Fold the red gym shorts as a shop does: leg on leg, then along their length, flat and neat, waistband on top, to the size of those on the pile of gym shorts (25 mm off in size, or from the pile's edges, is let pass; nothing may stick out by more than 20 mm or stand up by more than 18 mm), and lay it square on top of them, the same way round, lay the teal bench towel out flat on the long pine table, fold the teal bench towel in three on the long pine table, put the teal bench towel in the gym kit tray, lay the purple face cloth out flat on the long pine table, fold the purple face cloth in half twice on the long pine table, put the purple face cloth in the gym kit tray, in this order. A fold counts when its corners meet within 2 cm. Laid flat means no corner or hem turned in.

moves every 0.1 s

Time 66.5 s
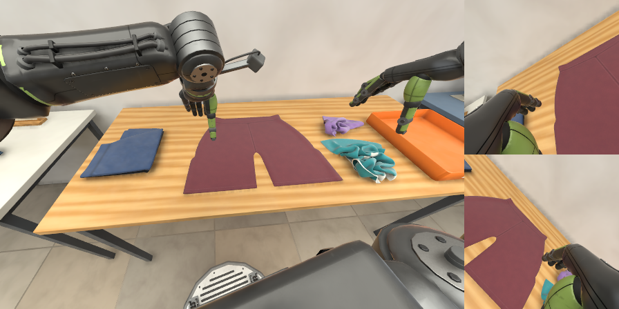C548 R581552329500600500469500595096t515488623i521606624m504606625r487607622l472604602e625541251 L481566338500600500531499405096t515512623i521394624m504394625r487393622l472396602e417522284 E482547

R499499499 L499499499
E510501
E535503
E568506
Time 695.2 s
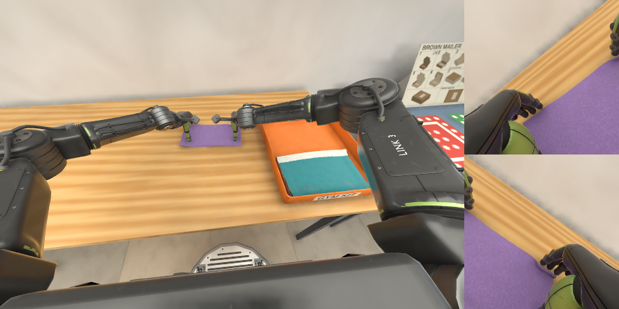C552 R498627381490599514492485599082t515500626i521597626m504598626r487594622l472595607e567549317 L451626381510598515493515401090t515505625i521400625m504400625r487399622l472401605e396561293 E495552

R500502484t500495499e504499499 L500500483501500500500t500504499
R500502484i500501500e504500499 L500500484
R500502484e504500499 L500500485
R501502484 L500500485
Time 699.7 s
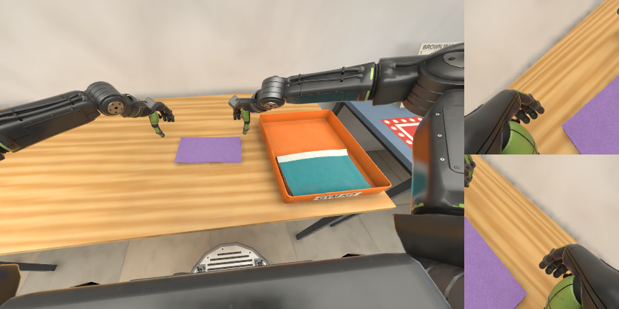C552 R504603366488599501462494592067t515505625i520588625m504586626r487587622l473586610e585531308 L433603362514599503481506402066t515493625i521411626m504412625r487413622l473414610e377548274 E495552

R505494497t500509500i500496500m500498500 L489494495t500497500i500501500m500501500
Rt500502500i500499500 Lt500491500i500504500m500502500
Rt500508500i500495500m500497500 Lt500498500i500501500m500501500
Rt500497500i501500500m500501500 Lt500502500i500501500l500501500
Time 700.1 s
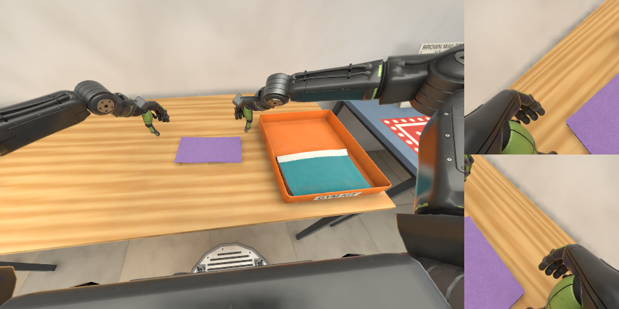C552 R506602366489599501459495591059t515511625i520585625m504584626r487586622l473585610e586531308 L430602361515599503480506402057t515487625i521415626m504415625r487414622l473415610e376548272 E495552

Rm500501500
Ll499496499
R500499498500498501500t500499500r500499500l500499500 L499499498500501500500
R500499498500495500500l499503499 L496498498
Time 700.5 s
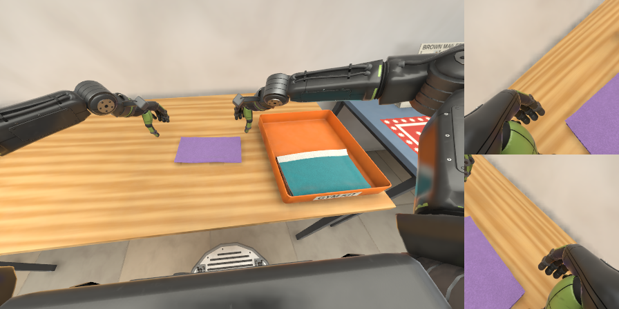C552 R505602366488599500458495591062t515508625i521585625m504585626r487586622l474584611e587531308 L430602361515599502479506402062t515491625i521415626m504415625r487414622l473416611e376548272 E495552

R500499498500493500500t500503500i500498500m500499500r500498500l499503499 L493497499500502500500
R499499497500491500500t501507500i500496500m500498500 L492497499l500499499
R499500497500490500500t500502500i500499500m500499500r500498500l499503498 L491497498500502499500
R499500497501489500500t500508499i500495499m500496499l499502498 L490497498500502499500
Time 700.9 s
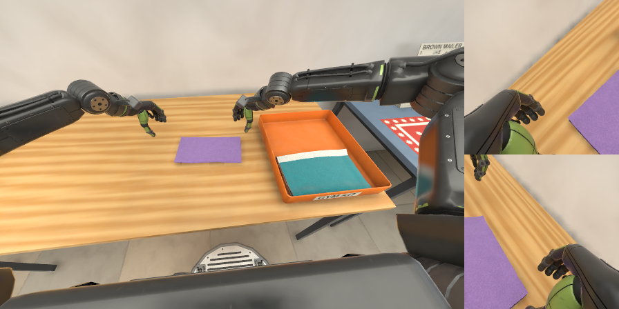C552 R505602365489599499447495585055t515513625i521582625m504584626r487584622l474583611e587532307 L427601361515599502477505403062t515491625i521415626m504415625r487414622l473416610e374549270 E495552

R498500497501489500500t500499500i500499500m500498500r500498500l499501499e501502500 L489497498500502499500l500501500
R498500497500488500500m500498500l499502499 L489497498500503500500l499496499
R498500496500487500500t500498500i500500501m500498500r500497500l500499499 L488497498500503500500
R498501496501487500500i500499500l500499499 L487497498499503499500
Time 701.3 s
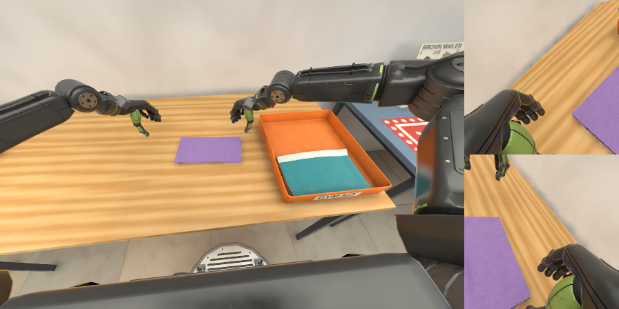C552 R504603364489599497433495574054t515513625i521581626m504581625r488582622l473584610e588534308 L421600361516599501473506404062t515491625i521415626m504415625r487414622l473416611e373549268 E495552

R498502496501486500500t500502500m500499500r500497500l500497499 L488497498
R498502496500486500500t500508500i500496500m500498500 L487497498500502500500l500500499
R498502496500486500500t500503500i500498500m500499500r500497500l500498500 L487497498500503500500
R498502496501486500500t500509499i500495500m500497500r500498500 L486497498500503499500
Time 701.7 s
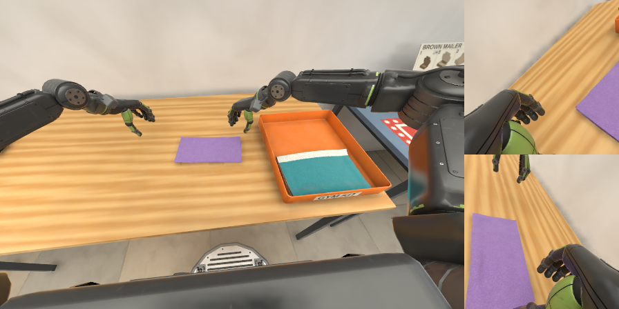C552 R502604362490599496419495558046t515518624i521578626m504579625r488579622l473581609e589540308 L415600360517599500470505405062t515491625i521415626m504415625r487414622l474417611e372550266 E495552

R498504496501485499500t500501500i500499500m500499500r500498500l500497500 L487498498500503499500l499495498e499500497
R498505496500485499500t500505500i500496500m500498500 L487499498500503499500e499500498
R497506496500486500500t500499500i500499500r500498500l500497500 L487499498499503499500e500501500
R497507497500486500500t500498500m500497500 L486499498499503499500
